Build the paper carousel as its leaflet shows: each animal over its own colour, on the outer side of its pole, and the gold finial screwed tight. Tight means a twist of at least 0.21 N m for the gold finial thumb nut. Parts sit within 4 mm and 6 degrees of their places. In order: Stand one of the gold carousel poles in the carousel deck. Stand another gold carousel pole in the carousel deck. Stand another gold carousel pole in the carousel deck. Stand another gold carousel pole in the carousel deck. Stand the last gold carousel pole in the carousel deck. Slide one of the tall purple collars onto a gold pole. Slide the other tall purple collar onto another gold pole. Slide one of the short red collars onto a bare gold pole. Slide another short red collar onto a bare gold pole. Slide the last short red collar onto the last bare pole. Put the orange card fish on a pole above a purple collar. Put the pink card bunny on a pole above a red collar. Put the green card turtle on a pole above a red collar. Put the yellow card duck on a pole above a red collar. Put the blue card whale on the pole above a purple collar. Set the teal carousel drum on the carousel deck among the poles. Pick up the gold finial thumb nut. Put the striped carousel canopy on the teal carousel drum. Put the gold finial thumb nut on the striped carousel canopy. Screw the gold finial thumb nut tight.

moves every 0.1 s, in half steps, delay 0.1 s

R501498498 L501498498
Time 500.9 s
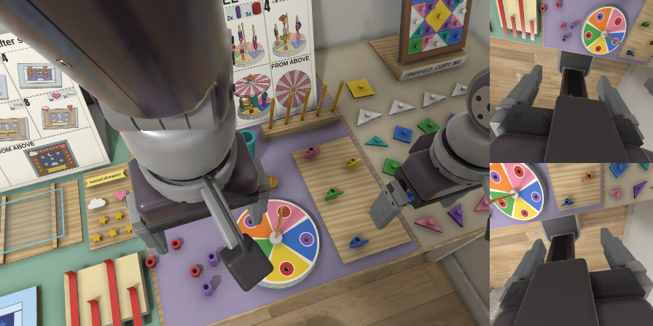C559 R556613301500600500595500531094e563488284 L488591286500600500595500531094e489474250

B505500500
B516500500
B527500500
B530500500
B521500500
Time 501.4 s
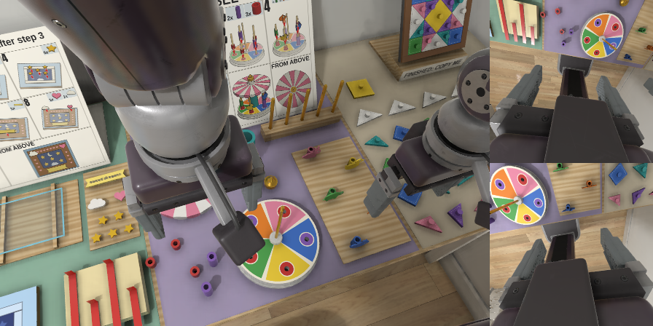C559 R554612307500600500595500531094e561488290 L486591292500600501595500531094e487474255

hold
hold
hold
hold
hold
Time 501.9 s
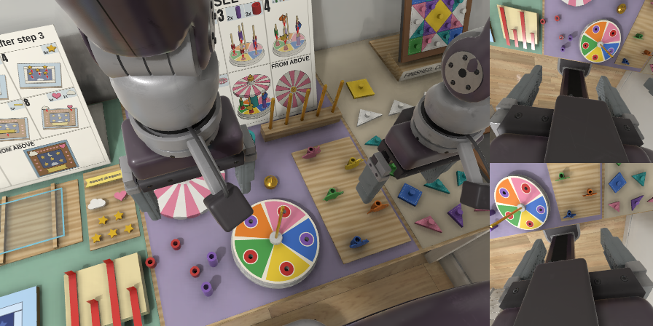C559 R553612310500600500595500531094e559488294 L485590295500600501595500531094e485474260

hold
hold
hold
hold
R491500510500500500495 L490502493
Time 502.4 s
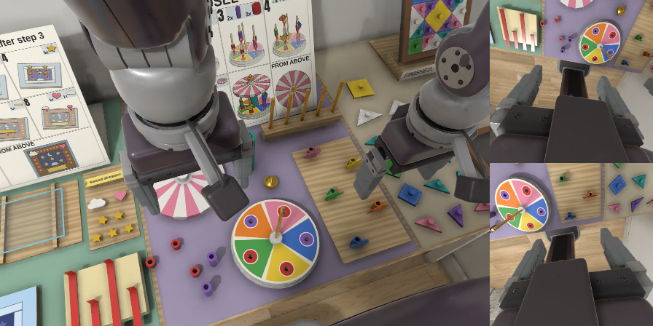C559 R552613312500600500595500531094e559488295 L484591297500600500595500531094e485474260

R476506533500500500486 L476512497500500500493
R462510556 L459522499
R451512569500500500491 L449530498500500500496
R445514576 L445532497
R443514576502500501491 L447530496501500502496
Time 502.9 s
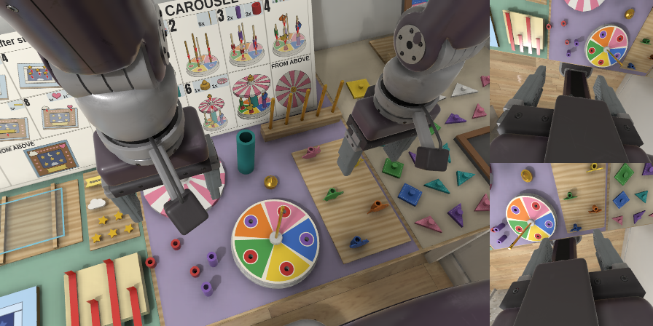C559 R542616326500600499595500531071e554494302 L474597297501600500595499531083e479478265

R446512574 L447526496501500502500
R448510575501500502491 L448528494499500502495
R447512577 L445528495
R447514579502500501491 L445528495500500500496
R447514579 L445528495502500501500
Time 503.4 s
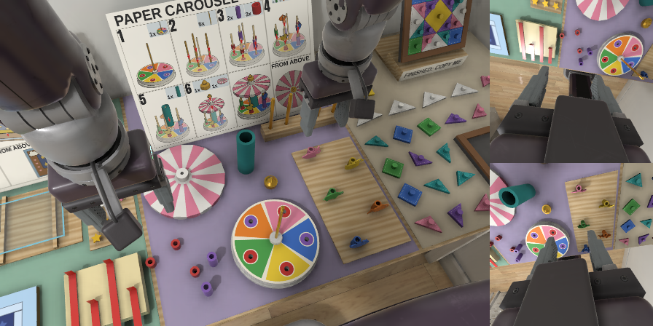C559 R528619347500600499595500531044e547505312 L460605296501600500595499531070e469484270

R447512577502500501491 L448528494501500502495
R445514576 L448528494
R448520573503500503497 L450528494499500502497
R457530563 L454526495
R467538551 L460522495
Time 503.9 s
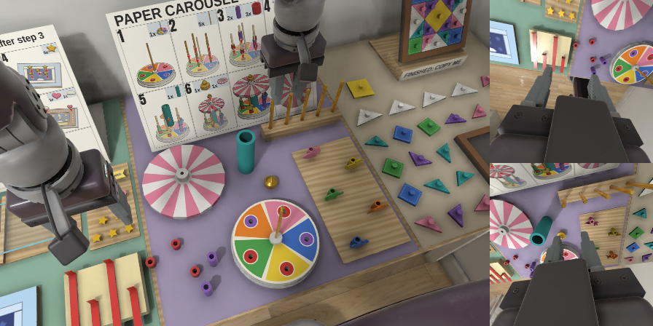C559 R515625366500600500595500531032e540523320 L446613295501600500595499531062e459490273

R477536537 L468516495
R486526527 L478510496
R494514515 L488504497
R499504504502500501503 L499500498502500501503
hold
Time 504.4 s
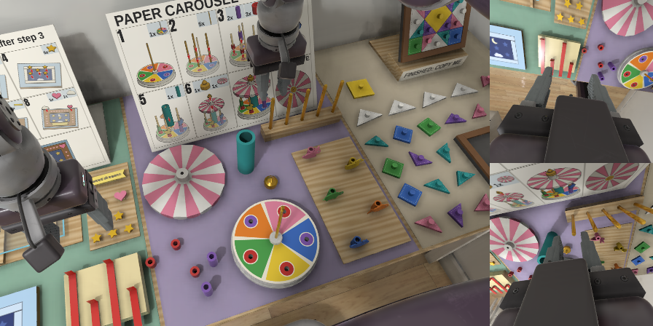C559 R511631373500600500595500531035e539534323 L441616295500600500595500531065e455493273

R503498497500500500495 L502498499500500500495
R502498499
hold
hold
hold
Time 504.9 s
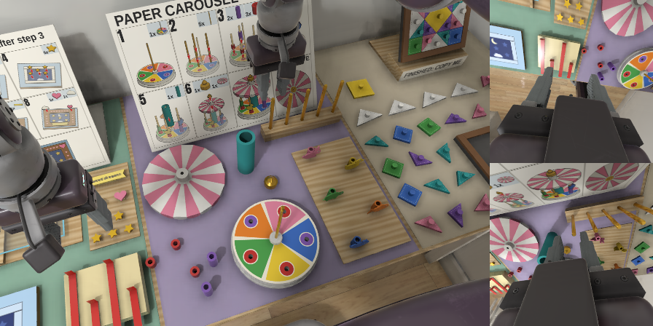C559 R511631373500600500595500531030e539534323 L441616295500600500595499531060e455493273

hold
hold
R503496497 L503496497
hold
hold
L502498499
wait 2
R504514499502500501503
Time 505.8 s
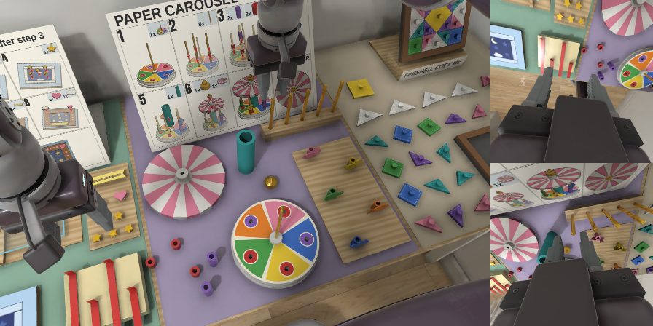C559 R511631373500600500595500531030e539534323 L441615295500600500595499531060e455493273

R506532502502500501495
R506542502
R505540504499500502494
R506540502
R506538502
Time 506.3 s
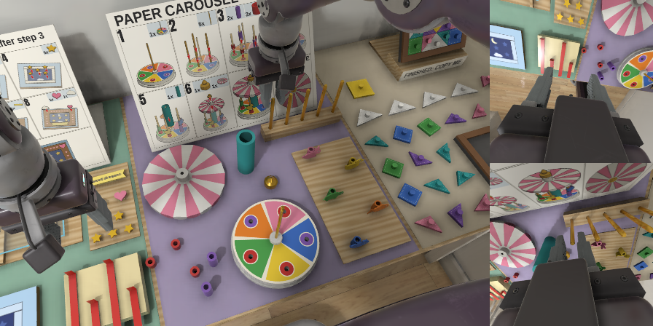C559 R512639373500600500595500531022e539541324 L441615295500600500595499531060e455493273

R504522499
R502506499
hold
hold
R501498498500500500478
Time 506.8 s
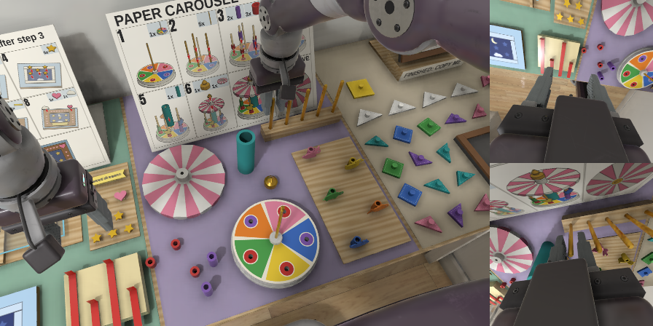C559 R512644374499600500595501531022e539546324 L441615295500600500595499531060e455493273

hold
R502498499
hold
hold
hold
R501476496
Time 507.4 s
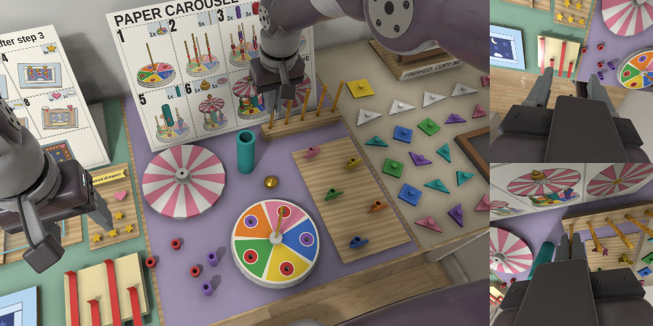C559 R512644374499600500595501531007e539546324 L441615295500600500595499531060e455493273

R501452496502500499500
R501426496
R504416487
R504434455
R508468421
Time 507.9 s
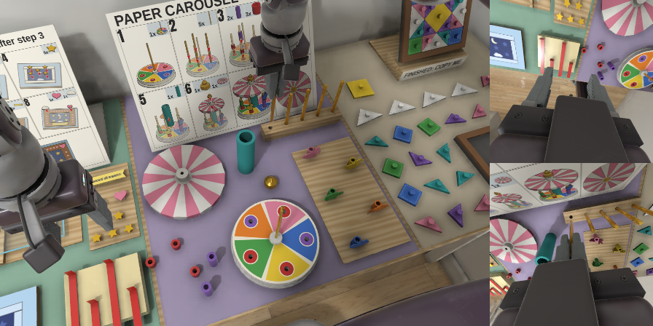C559 R513628370499600502595500531007e539528321 L441615295500600500595499531060e455493273

R511490403
R509496401
R496500403
R481502405
R466504407
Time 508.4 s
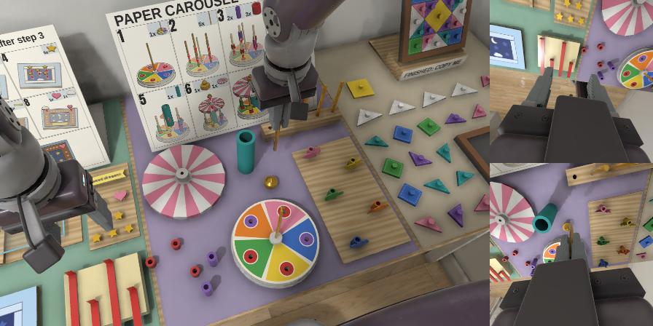C559 R512628346500600502595500531007e536514311 L441615295500600500595499531060e455493273

R458504411
R456506411
R457506409
R457504409
R461502408
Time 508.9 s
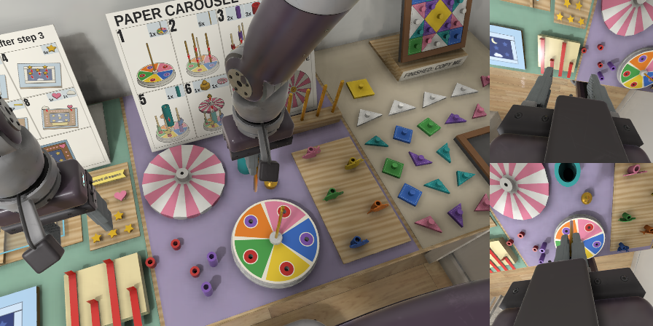C559 R501629326500600502595499531007e528512301 L441615295500600500595499531060e455493273

R480504407
R499508406
R512512412
R515514425
R512522451
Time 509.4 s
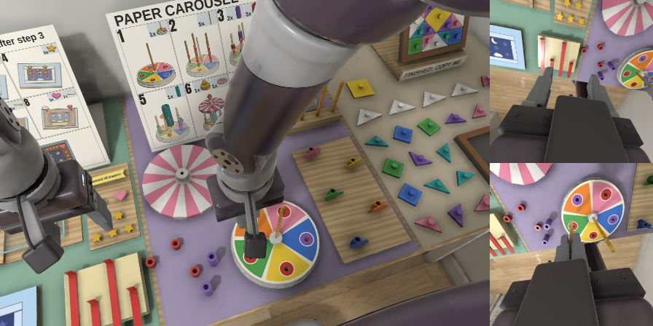C559 R498631303500600502595500531007e522510289 L441615295500600500595499531060e455493273

R507530475
R505522491
hold
hold
hold
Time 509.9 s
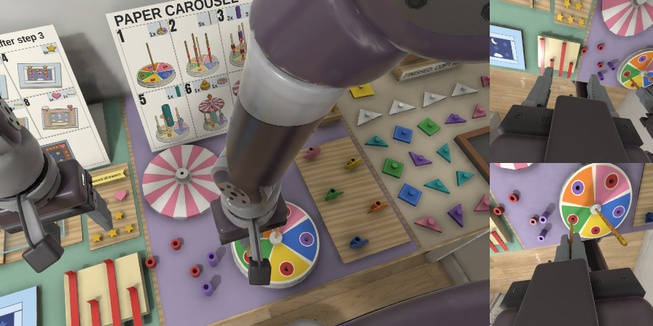C559 R499636298500600501595500531007e520513286 L441615295500600500595499531060e455493273

R502500499
R504502499
R506504500
R506504500
R506506500
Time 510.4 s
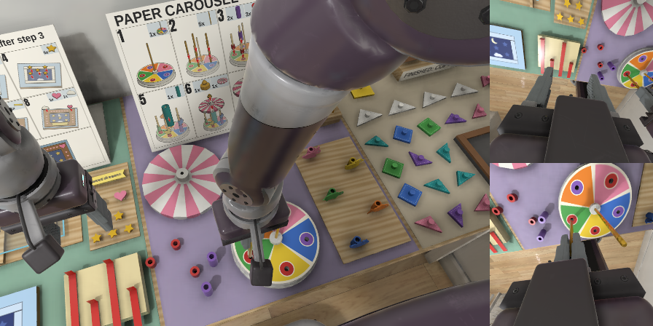C559 R500637298500600501595500531007e520514286 L441615295500600500595499531060e455493273

R504506499
R502508499
R502508499
R502508499
R502508499
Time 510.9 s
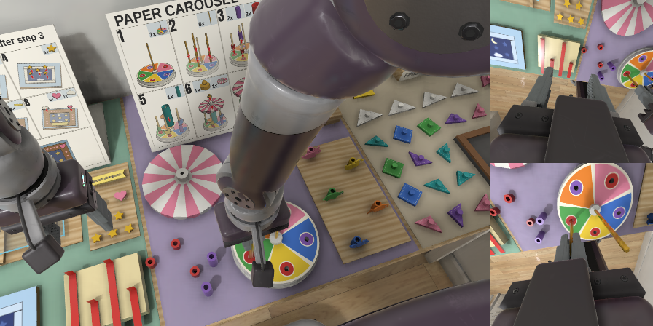C559 R500639298500600501595500531007e519515287 L441615295500600500595499531060e455493273

R502508499
R504506499
R504506499
R502506499
R502508499
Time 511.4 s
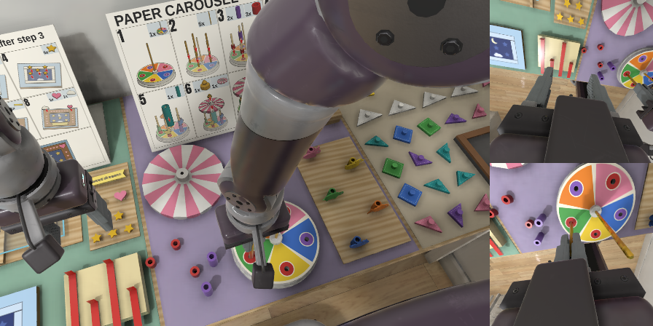C559 R500642298500600501595500531007e518518287 L441615295500600500595499531060e455493273

R502508499
R502510499
R502508499
R502498499
hold
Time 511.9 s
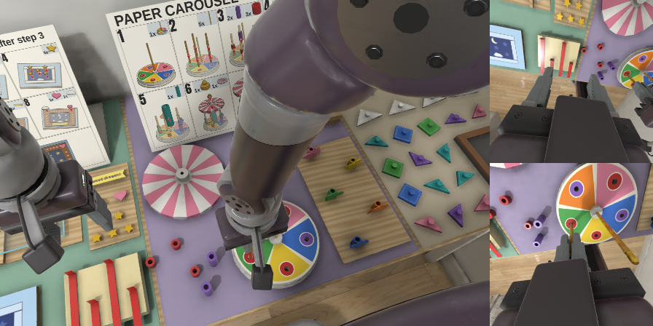C559 R500643298500600501595500531007e518519288 L441615295500600500595499531060e455493273

hold
hold
hold
hold
hold
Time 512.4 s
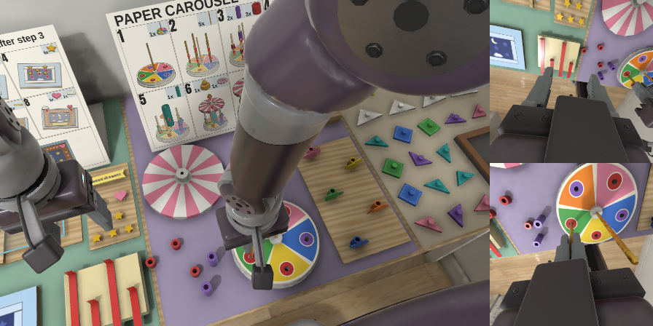C559 R500643298500600501595500531007e518519288 L441615295500600500595499531060e455493273

R502500499
R502502499
R502504499
R502506499
R502508499
R504510499
R502498501
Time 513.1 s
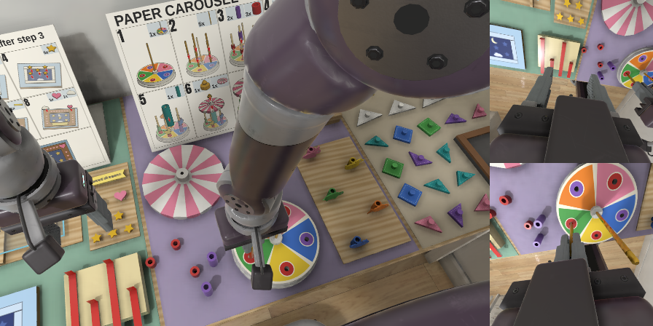C559 R500643298500600501595500531007e518519288 L441615295500600500595499531060e455493273

R502498499500500500500
hold
hold
hold
hold
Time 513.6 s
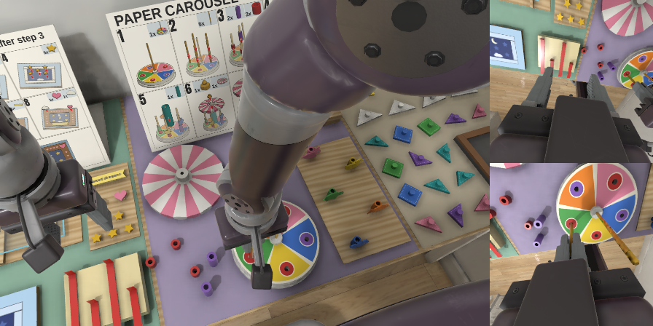C559 R500643298500600501595500531007e518519288 L441615295500600500595499531060e455493273

R502500499500500500519
R504500499
hold
hold
hold
